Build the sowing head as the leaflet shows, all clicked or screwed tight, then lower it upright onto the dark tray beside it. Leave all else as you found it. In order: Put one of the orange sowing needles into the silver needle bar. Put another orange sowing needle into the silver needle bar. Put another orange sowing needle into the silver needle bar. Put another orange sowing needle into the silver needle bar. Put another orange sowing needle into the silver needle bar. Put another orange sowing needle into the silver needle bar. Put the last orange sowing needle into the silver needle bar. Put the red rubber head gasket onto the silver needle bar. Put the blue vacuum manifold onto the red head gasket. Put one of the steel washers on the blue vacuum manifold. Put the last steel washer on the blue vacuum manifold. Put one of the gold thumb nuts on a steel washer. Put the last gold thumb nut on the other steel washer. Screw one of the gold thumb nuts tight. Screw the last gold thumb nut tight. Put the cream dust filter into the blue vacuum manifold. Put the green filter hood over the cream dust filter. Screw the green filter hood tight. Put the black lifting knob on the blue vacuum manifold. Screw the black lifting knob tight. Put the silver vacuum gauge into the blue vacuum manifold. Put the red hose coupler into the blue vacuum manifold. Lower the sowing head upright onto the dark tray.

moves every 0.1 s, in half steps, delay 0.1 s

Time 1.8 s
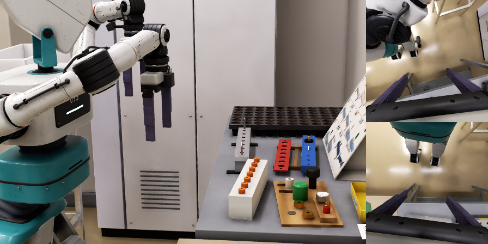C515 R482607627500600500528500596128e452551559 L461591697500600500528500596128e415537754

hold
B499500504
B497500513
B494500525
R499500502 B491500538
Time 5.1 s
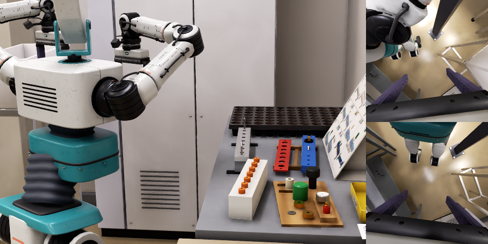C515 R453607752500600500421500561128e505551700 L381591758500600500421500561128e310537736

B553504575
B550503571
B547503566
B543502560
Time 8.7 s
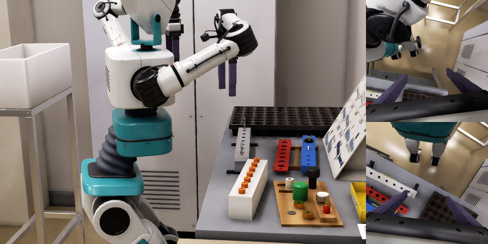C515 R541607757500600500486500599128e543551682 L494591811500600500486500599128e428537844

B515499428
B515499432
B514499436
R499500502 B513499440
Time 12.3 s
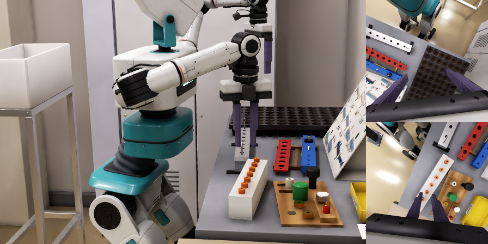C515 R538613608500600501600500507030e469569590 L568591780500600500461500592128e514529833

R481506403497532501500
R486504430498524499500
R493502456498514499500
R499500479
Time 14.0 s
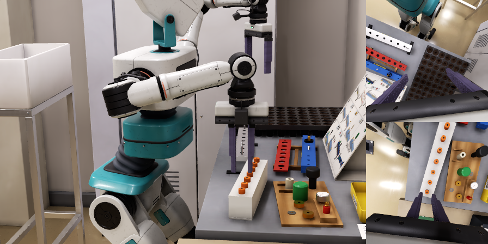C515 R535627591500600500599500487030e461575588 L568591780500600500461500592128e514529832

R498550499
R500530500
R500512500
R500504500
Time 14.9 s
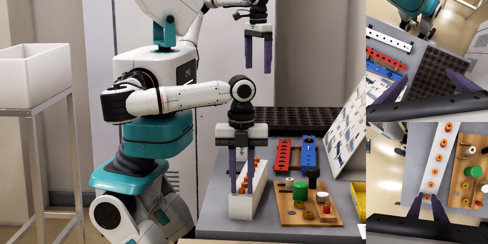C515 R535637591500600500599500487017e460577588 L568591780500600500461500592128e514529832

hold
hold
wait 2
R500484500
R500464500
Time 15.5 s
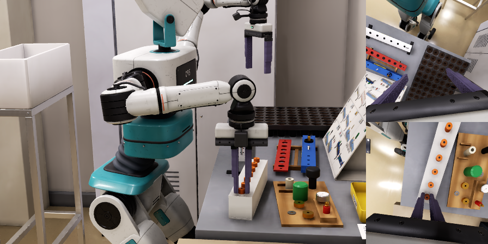C515 R535635591500600500599500487017e460577588 L568591780500600500461500592128e514529832

R500434500
R501408503
R503404521
R504416542e528464507
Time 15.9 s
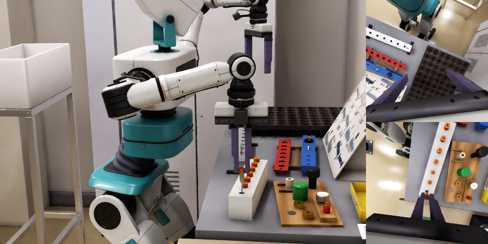C515 R535618593501600500599499487017e463572589 L568591780500600500461500592128e514529832

R507444575e530466508
R511470604e534474508
R513486618e538476510
R513492623e543474513
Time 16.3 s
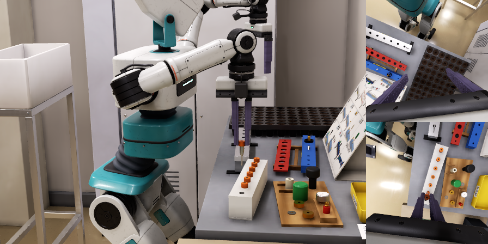C515 R537609613500600499599500487017e470566591 L568591780500600500461500592128e514529832

R512494624e552472517
R513492623e558468522
R513492623e564464529
R513494625
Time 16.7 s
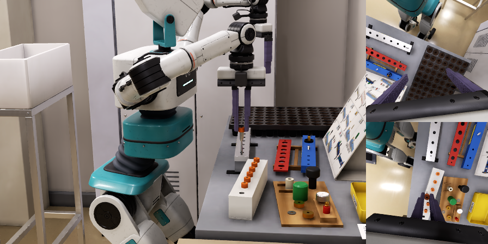C515 R540607640500600499599500487017e482558596 L568591780500600500461500592128e514529832

R513494625
R513494623502498501500
R512502615e568466556
R511514604
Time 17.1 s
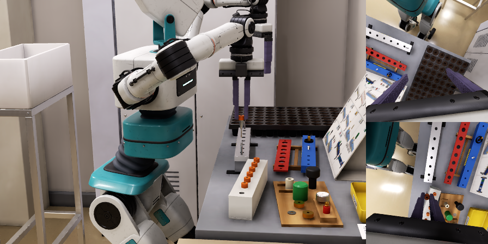C515 R542606667499600499599500488017e499550607 L568591780500600500461500592128e514529832

R508540573 L500500500
R506564541
R503562517
R502544505
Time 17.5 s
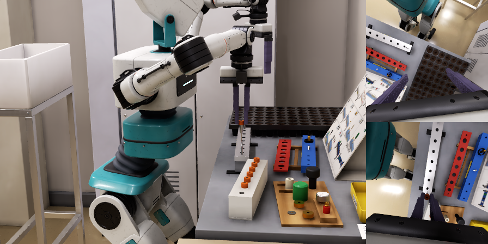C515 R543617677499600499599501488017e507552612 L568591780500600500461500592128e514529832

R500522500
hold
hold
hold
hold
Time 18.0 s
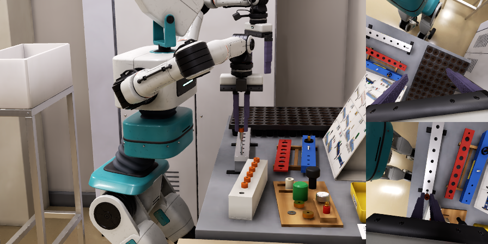C515 R543620677500600500599500488017e507554612 L568591780500600500461500592128e514529832

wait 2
R503510499
R503522499
R502534501
R502542501
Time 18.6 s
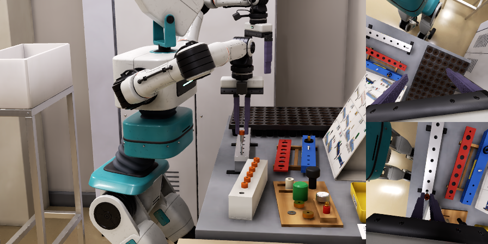C515 R543625677500600500599500488017e508556611 L568591780500600500461500592128e514529832

R500554500e506518496
R500558500e505520494
R500544500e506518496
R500528500e504512497
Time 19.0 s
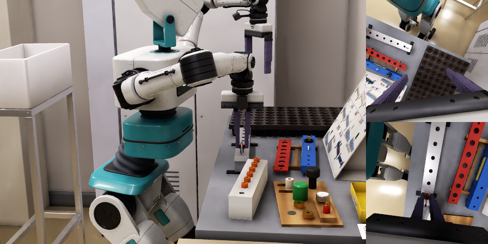C515 R544636677500600500599500488017e510560611 L568591780500600500461500592128e514529832

R500514500
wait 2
R500510500
R500516500
R500518500
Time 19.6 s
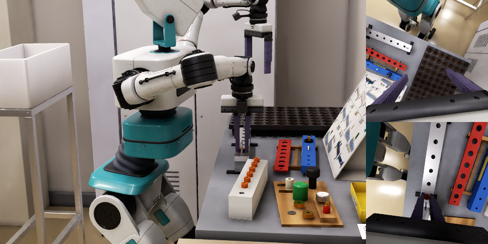C515 R544637677500600500599500488017e510561611 L568591780500600500461500592128e514529832

R500516500
hold
hold
R500508500502500501510
R500504500502500501514
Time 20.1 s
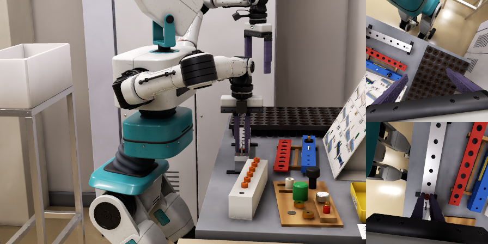C515 R543637677500600500599500488017e510561611 L568591780500600500461500592128e514529833

R500502500
hold
hold
R500496500
R500484500
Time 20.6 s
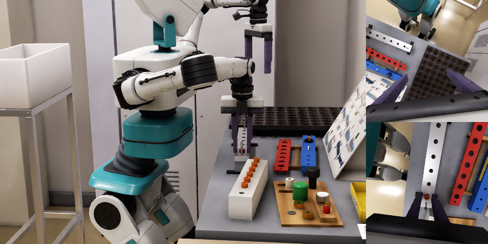C515 R543637677500600500599500488031e510561610 L568591780500600500461500592128e514529832

R500466500
R501438498
R500418491
R496426467
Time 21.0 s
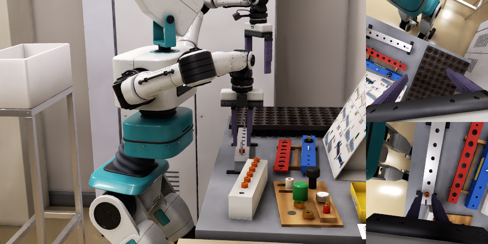C515 R544627677500600501599500488031e507556610 L568591780500600500461500592128e514529832

R494450441
R493482411e438508454
R492508391e427524445
R492520382e424536446
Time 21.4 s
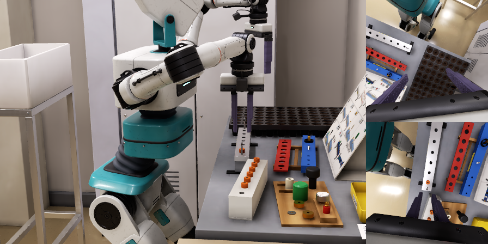C515 R542619662500600501599500488031e494558600 L568591780500600500461500592128e514529833

R491522379e424538455
R491520379
R490520381
R491520379
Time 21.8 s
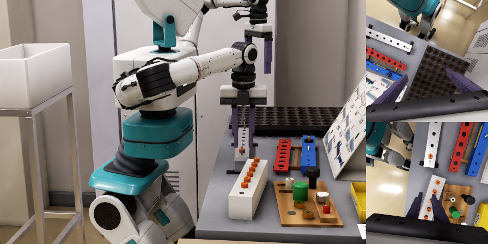C515 R540623635500600501599500488031e477567592 L568591780500600500461500592128e514530832

R491520379
R491520388
R492518400e465514494
R495512426e475506496
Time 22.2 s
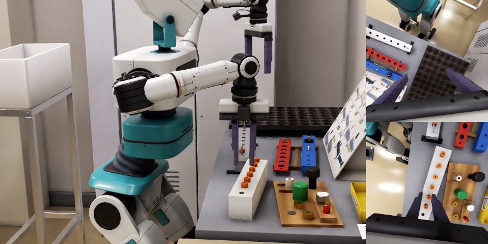C515 R538628610500600501599501488031e466572589 L568591780500600500461500592128e514530832

R498508454e487504498
R501504480498502499500
hold
hold
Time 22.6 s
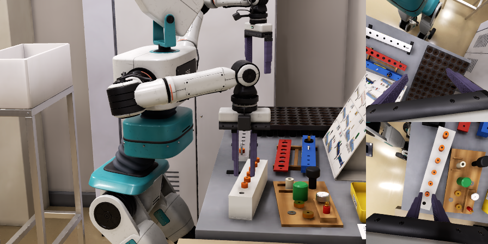C515 R538629601500600501599500487031e464573589 L568591780500600500461500592128e514529833

R500500500
hold
hold
hold
R500516500
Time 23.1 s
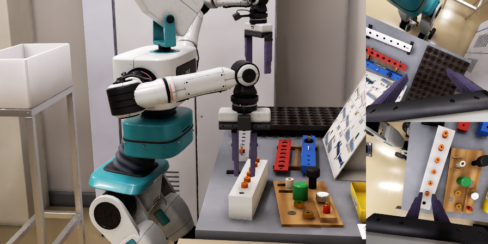C515 R538629601500600500599500487031e464573589 L568591780500600500461500592128e514529832

R500532500
R500538500
R500530500
R500516500
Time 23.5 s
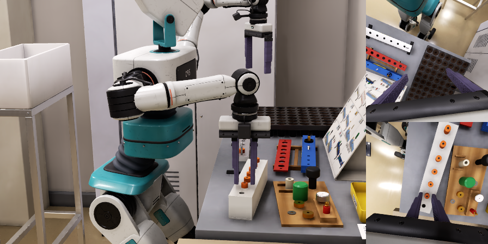C515 R538636601500600500599500487031e464575588 L568591780500600500461500592128e514529832

R500506500498500499500
hold
R500500500500500500470
hold
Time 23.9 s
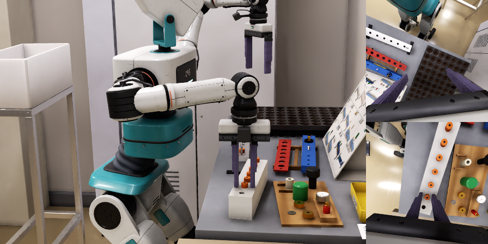C515 R538637601500600500599500487031e464575588 L568591780500600500461500592128e514529833

hold
hold
hold
hold
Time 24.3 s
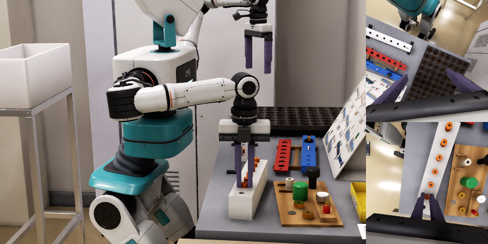C515 R538637601500600500599500487017e464575588 L568591780500600500461500592128e514529832

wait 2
R500482500
R500458500
R500424500
R501400507
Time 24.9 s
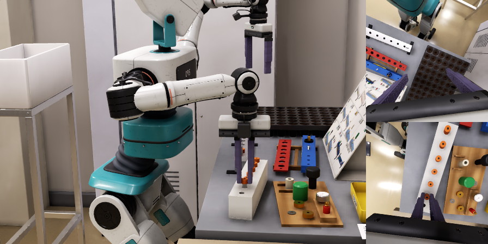C515 R538630601500600500599500487017e464573589 L568591780500600500461500592128e514529832

R503402530e522460509
R504424558
R507454593
R510482619
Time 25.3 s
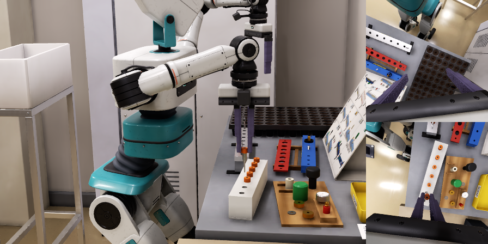C515 R539611610501600500599499487017e471565591 L568591780500600500461500592128e514529832

R512494629
R512498633e561464526
R512498633e566460533
R512498633e572462540
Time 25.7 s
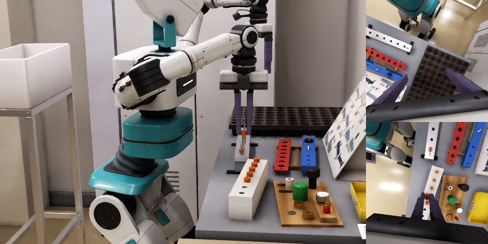C515 R541610639500600499599500487017e484558597 L568591780500600500461500592128e514529832

R512498633e576462549
R512498633e578464559
R512498633e579464571
R513504627e574470575
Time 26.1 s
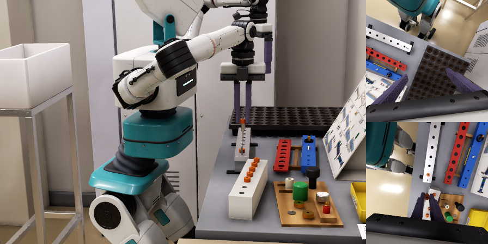C515 R543609667500600499599500487017e502549610 L568591780500600500461500592128e514529832

R509526603e561488562
R506550572e546506543
R505556538
R503544513
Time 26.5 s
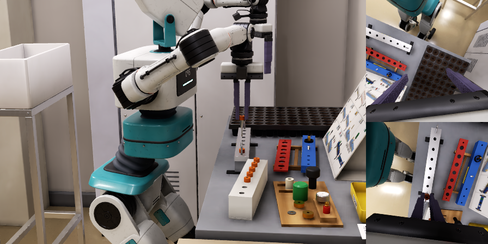C515 R544616687500600499599500487017e512549620 L568591780500600500461500592128e514529832

R502524501
hold
hold
R500500500
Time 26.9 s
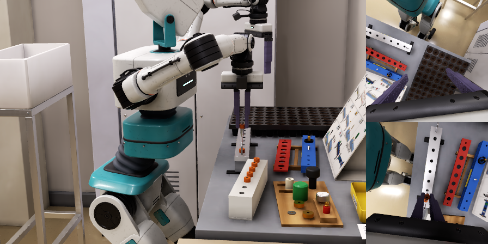C515 R545620688500600500599500487017e513550620 L568591780500600500461500592128e514529832

hold
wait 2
R500512500
R501524498
R501534498
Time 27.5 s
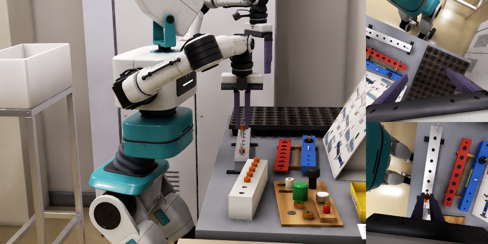C515 R545623688500600500599500487017e513551619 L568591780500600500461500592128e514529832

R500542500
R499552502
R500558500
R500546500
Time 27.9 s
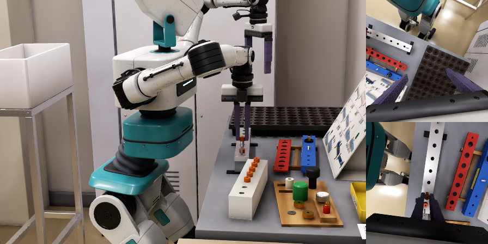C515 R545634688500600500599500487017e516557619 L568591780500600500461500592128e514529832

R500528500
R500512500
hold
hold
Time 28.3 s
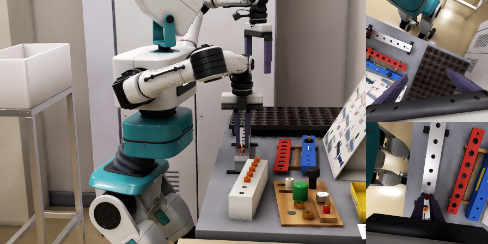C515 R545637688500600500599500487017e516558619 L568591780500600500461500592128e514529832

R500512500
R500518500e503502504
hold
hold
hold
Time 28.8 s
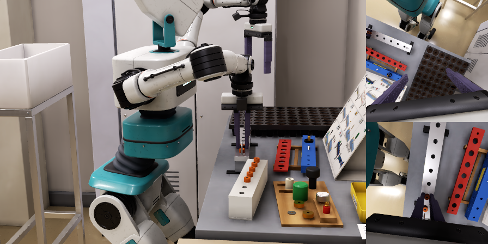C515 R545637688501600500599499487017e516557619 L568591780500600500461500592128e514529832

R500510500499500502510
R500504500499500502514
hold
R500500500
hold
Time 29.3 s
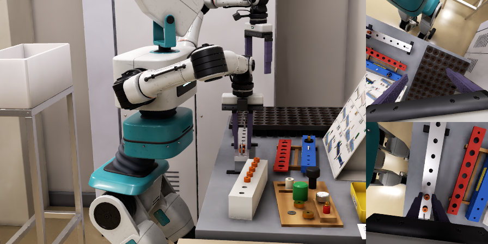C515 R545638688500600499599500487031e516558620 L568591780500600500461500592128e514530832

R500496500
R500482500
R499464497
R501442485
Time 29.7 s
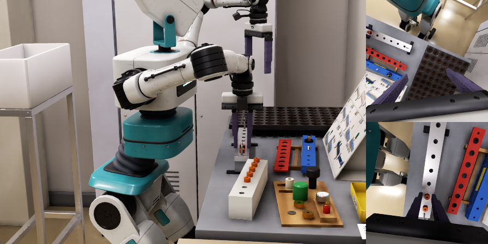C515 R545635688500600500599500487031e515556619 L568591780500600500461500592128e514529832

R499430466
R496450431
R495480399e433510433
R493502380e420522427
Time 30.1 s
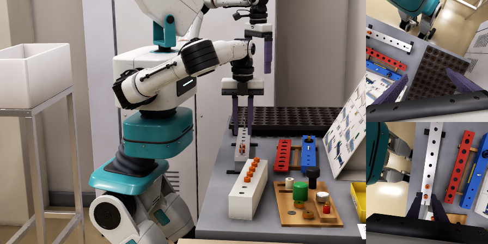C515 R544623676500600500599500487031e504554609 L568591780500600500461500592128e514529833

R492510373e416530431
R491512370e416536440
R491514370e418536450
R494514369e422538459
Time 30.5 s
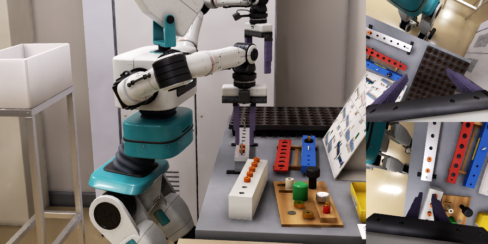C515 R543625649500600500599500487031e486562596 L568591780500600500461500592128e514530833

R494512369e428534469
R493512376e439528479
R494512387e449520486
R497510416
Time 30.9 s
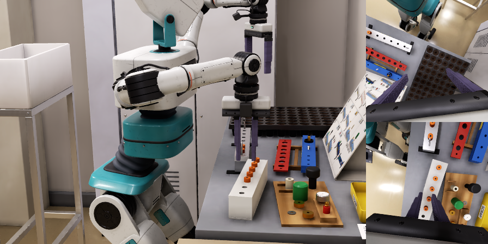C515 R541628621500600501599500487031e471569590 L568591780500600500461500592128e514529833

R499506448
R501502476
R500500491500500500500
R501500498
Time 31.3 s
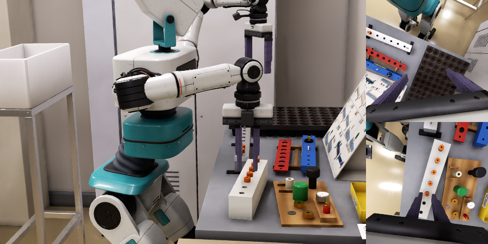C515 R541629611500600500599500487031e469570590 L568591780500600500461500592128e514529833

hold
hold
hold
hold
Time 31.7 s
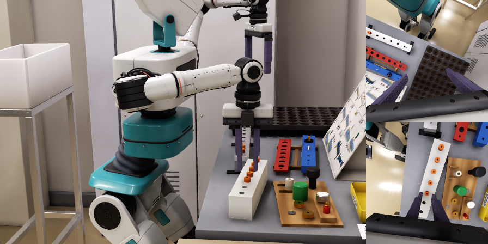C515 R541629611500600500599500487031e469570590 L568591780500600500461500592128e514529832

R501518503
R501534503
R500536500498500499500
R500530500
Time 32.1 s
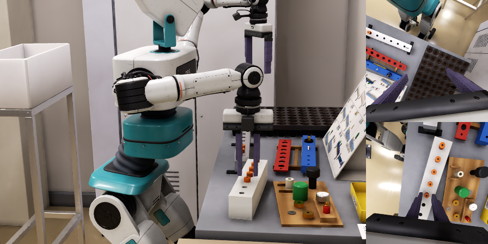C515 R541634611500600500599500487031e469572589 L568591780500600500461500592128e514529832

R500518500
R500506500
hold
R500500500500500500470
hold
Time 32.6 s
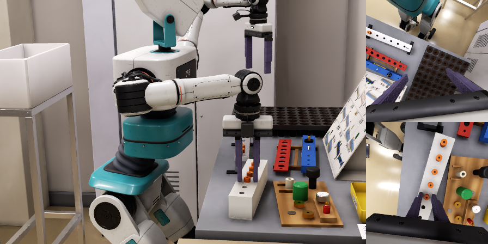C515 R541637611500600499599500487031e469572589 L568591780500600500461500592128e514529832

R500500500
hold
hold
hold
hold
